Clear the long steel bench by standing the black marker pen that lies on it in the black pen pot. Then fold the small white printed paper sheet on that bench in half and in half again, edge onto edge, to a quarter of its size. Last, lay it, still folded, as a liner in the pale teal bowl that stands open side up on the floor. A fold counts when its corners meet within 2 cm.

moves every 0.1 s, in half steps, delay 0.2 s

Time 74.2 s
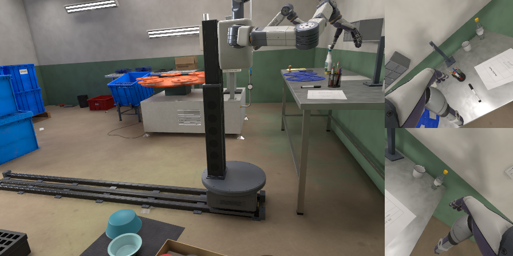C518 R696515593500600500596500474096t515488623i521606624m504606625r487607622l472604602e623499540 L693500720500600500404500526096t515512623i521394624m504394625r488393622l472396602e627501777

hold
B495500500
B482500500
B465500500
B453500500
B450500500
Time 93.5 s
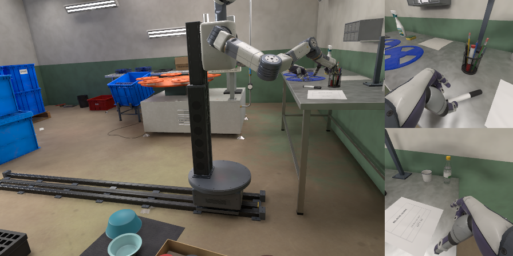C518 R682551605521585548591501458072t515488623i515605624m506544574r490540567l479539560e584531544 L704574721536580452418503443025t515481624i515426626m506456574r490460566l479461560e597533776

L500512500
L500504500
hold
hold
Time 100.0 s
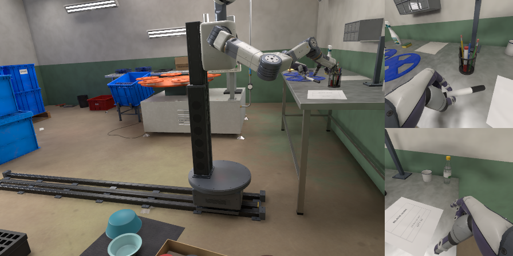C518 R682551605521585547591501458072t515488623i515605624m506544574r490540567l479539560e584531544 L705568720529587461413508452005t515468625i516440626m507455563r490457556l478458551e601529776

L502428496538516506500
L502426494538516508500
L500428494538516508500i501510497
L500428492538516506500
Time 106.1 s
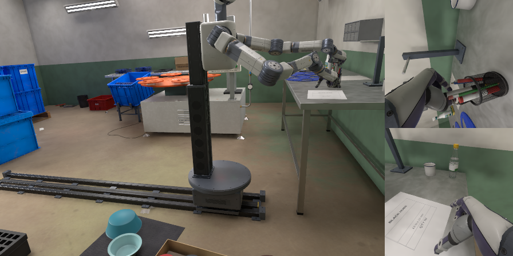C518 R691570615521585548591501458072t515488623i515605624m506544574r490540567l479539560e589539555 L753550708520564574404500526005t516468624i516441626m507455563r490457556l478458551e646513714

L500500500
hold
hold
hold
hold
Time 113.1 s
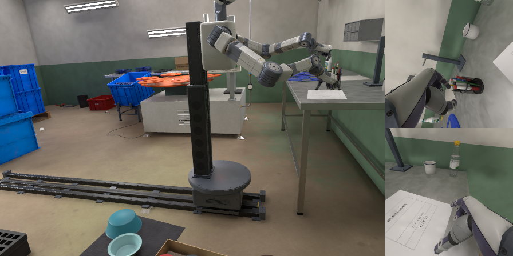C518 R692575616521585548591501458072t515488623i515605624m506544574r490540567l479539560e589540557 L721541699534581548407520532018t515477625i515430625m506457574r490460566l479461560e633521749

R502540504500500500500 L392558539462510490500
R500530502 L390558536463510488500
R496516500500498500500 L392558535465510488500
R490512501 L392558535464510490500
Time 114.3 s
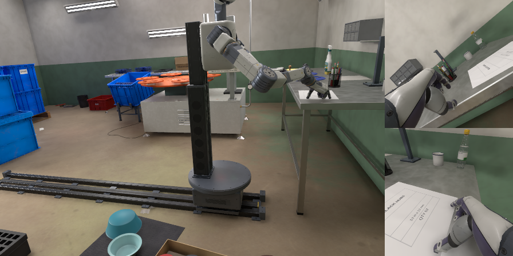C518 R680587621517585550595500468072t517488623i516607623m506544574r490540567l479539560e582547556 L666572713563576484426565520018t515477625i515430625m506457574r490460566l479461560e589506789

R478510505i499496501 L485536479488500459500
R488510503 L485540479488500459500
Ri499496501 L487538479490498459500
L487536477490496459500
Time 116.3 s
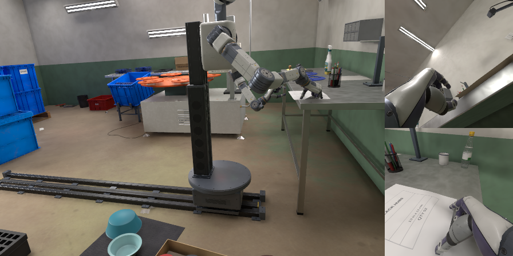C518 R673587623515585551596500473069t513488622i516598626m506544574r490540567l479539560e578546552 L657589699599500488500600500018t515477625i515430625m506457574r490460566l479461560e581560758

Rt499503500i498497500
hold
hold
Rt500504500
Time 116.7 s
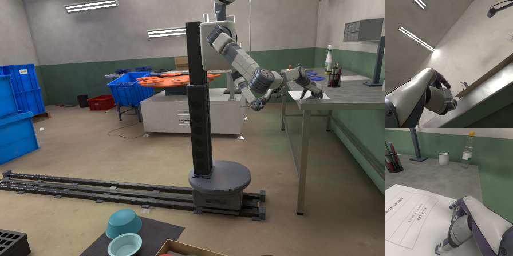C518 R673586623514585551596500473068t513488622i516598626m506544574r490540567l479539560e578546552 L657589699599500488500600500018t515477625i515430625m506457574r490460566l479461560e581560758

hold
Rt499505501i498495501
Rt498503500
Rt498502500i497494501
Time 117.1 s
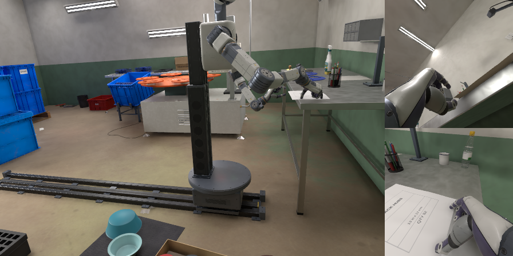C518 R673586623514585551596500473067t515490622i516599625m506544574r490540567l479539560e578546552 L657589699599500488500600500018t515477625i515430625m506457574r490460566l479461560e581560758

hold
Ri498494501
hold
hold
Rt499502500i498493501
hold
hold
Rt499501501
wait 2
Rt500501500
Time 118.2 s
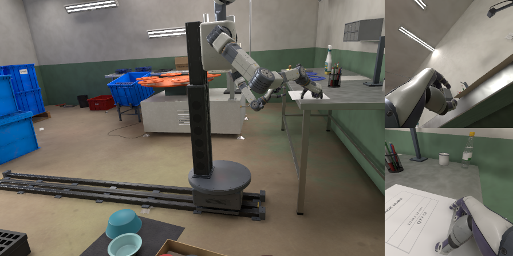C518 R673586623514585551596500473065t515491622i515598626m506544574r490540567l479539560e578546552 L657589699599500488500600500018t515477625i515430625m506457574r490460566l479461560e581560758

hold
hold
R496514500500500504500
hold
hold
Ri499493501
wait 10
Ri498493501
hold
hold
hold
hold
hold
L510500499
L522500497
L536500494
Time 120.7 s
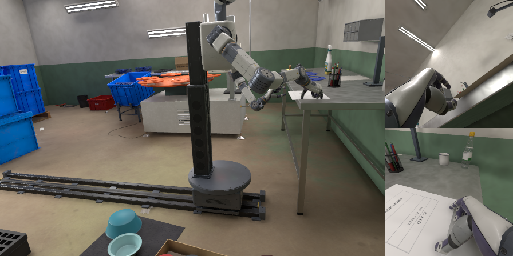C518 R673586623514585551596499474065t516491622i515598626m506544574r490540567l479539560e578546552 L657589699599500488500600500018t515477625i515430625m506457574r490460566l479461560e581560758

L543502490
L539502490
L528502493
L516500497500498500500
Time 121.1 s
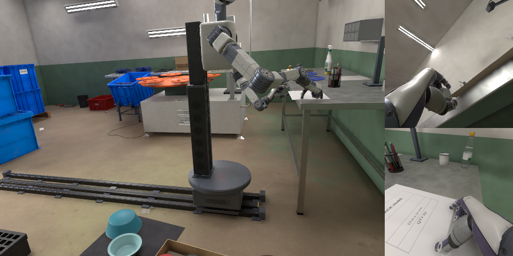C518 R673586623514585551596499474065t516491622i515598626m506544574r490540567l479539560e578546552 L664589697599500488500600500018t515477625i515430625m506457574r490460566l479461560e584560756

hold
hold
L502502500
hold
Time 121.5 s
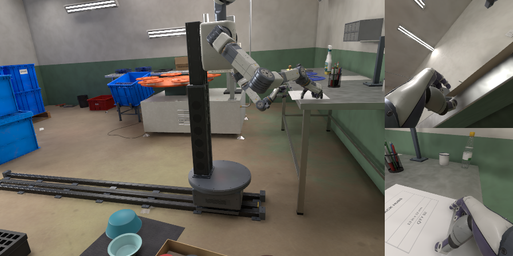C518 R673586623514585551596499474065t516491622i515598626m506544574r490540567l479539560e578546552 L667589697599500489500600500018t515477625i515430625m506457574r490460566l479461560e586561755

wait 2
Lt500494500i500505500
hold
Li500505500
Lt500495500i500505500
Lt500495500i501505500
Rt498501500 Li501505500
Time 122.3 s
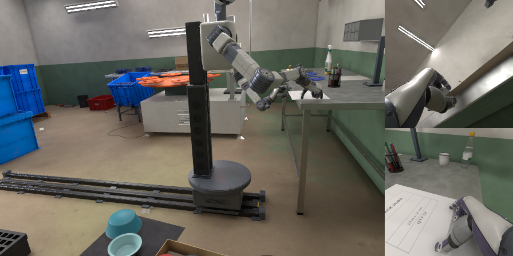C518 R673586623514585551596499474065t516491622i515598626m506544574r490540567l479539560e578546552 L667589697599500489500600500011t515471625i515434625m506457574r490460566l479461560e586561754

Lt500495500i501505500
Lt500495500i500505500
Rt498501501 Lt500495500i500505500
Lt499495500i500505500
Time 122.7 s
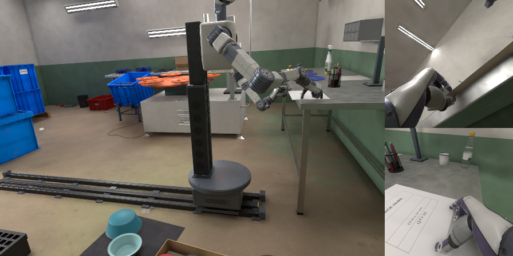C518 R673586623514585551596499474065t516491622i515598626m506544574r490540567l479539560e578546552 L667589697599500489500600500003t515466625i516440626m506457574r490460566l479461560e586561754

Lt500495500i501506500
Lt500495500i501506500
Lt500494500i501506499
Lt500493499i501507498
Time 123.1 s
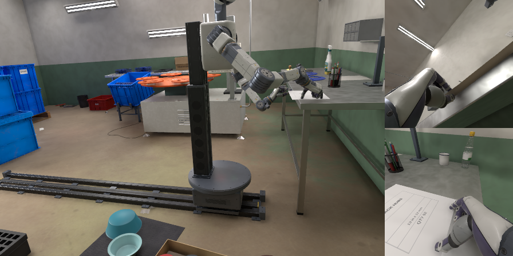C518 R673586623514585551596500473064t516492623i515598626m506544574r490540567l479539560e578546552 L667589697599500489500600500000t515460625i516446626m506457574r490460566l479461560e586561754

Li500503499
Lt500492497i501509497m500500499r500500499l500500499
Lt501486495i502514495m500500497r500500497l500500497
Rt499500500 Lt502483493i503516494l501500497
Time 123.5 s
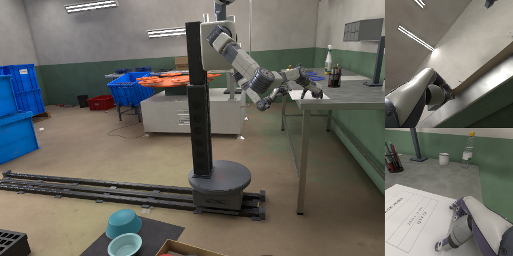C518 R673586623514585551596500473064t516492623i515598626m506544574r490540567l479539560e578546552 L667589697599500489500600500000t515459626i516446626m506457574r490460566l479461560e586561754

Lm500500497r500500497
Lt502481494i503516494m500500497r500500497l501499497
Lm500500497
L502502500t500481494m500500497r500500497
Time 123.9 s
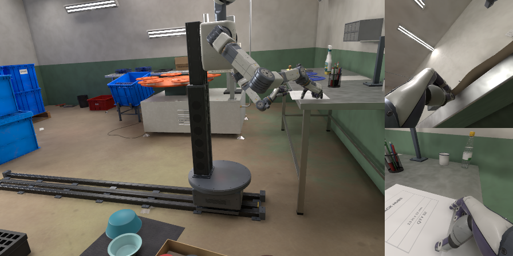C518 R673586623514585551596500473064t516492623i515598626m506544574r490540567l479539560e578546552 L667589697599500489500600500000t516461626i518449626m506457571r490460563l479461557e586561754

Lm500500497r500499497l500500498
Lm500500497l500500498
Lm500500497r500499497l500500498
Lm500500497l500499498
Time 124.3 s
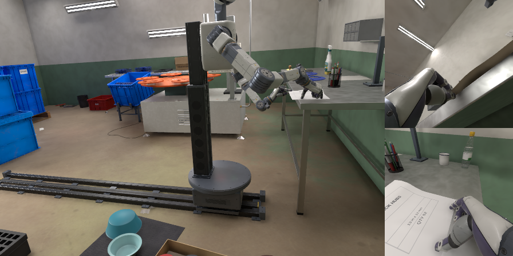C518 R673586623514585551596500474064t516492623i515598626m506544574r490540567l479539560e578546552 L667589697599500489500600500000t518459626i522448626m506457567r490460560l479460554e586561754

Lm500499498r500499498
hold
L500496498504500500500m500499499r499499499l500499499
L500490496510500499500m500499499r499499499
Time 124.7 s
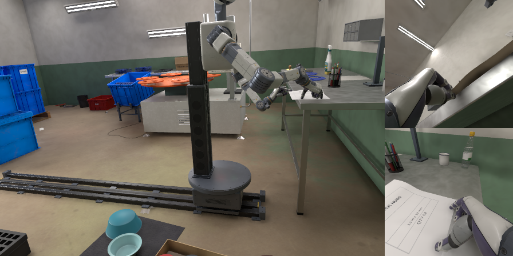C518 R673586623514585551596500474064t516492623i515598626m506544574r490540567l479539560e578546552 L667589697599500489500600500000t518459626i522448626m506456564r490458557l478459552e586561754

L500478494522500495500
L498468492532500492500
L499460490539500490500r500499500
L499458488541502488500
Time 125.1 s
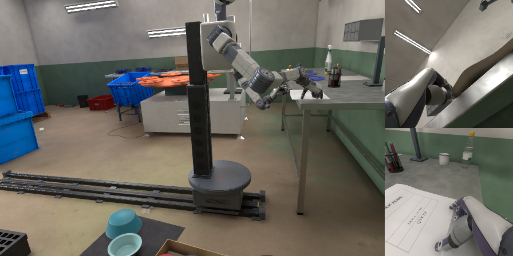C518 R673586623514585551596500474064t516492623i515598626m506544574r490540567l479539560e578546552 L667586696599499489502599510000t518459626i522448626m506455563r490458556l478458551e586560756

L499456488541502488500
L499456488543500488500
L497458484541500488500
L497460480543500488500
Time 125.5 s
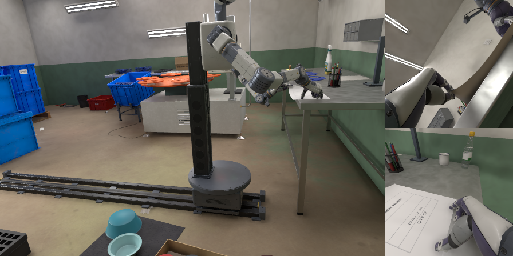C518 R673586623514585551596500474064t516492623i515598626m506544574r490540567l479539560e578546551 L666578694599494488510593537000t516459626i522449626m506455563r490457556l478458551e588553764

L495464476541502488500
Ri499493502 L493466472543502490500
L494466470543502488500
Ri499494501 L494466470543500488500
